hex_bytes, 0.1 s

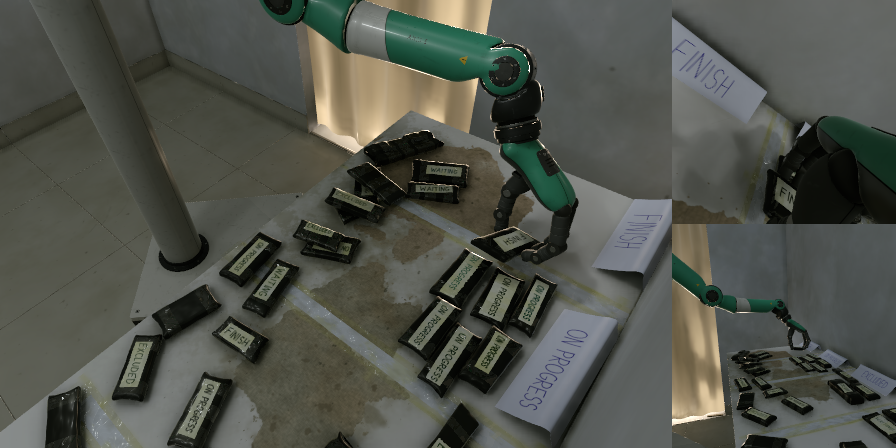R 266 592 513, -22 97 -8, 60 7 -80, 45, tips 21 25 153, 29 91 155, 5 90 154. Camera 654, -5 73 68, 100 6 0

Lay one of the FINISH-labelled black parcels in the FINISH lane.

8467EE7F4800800800BEA800800800800800800800800800
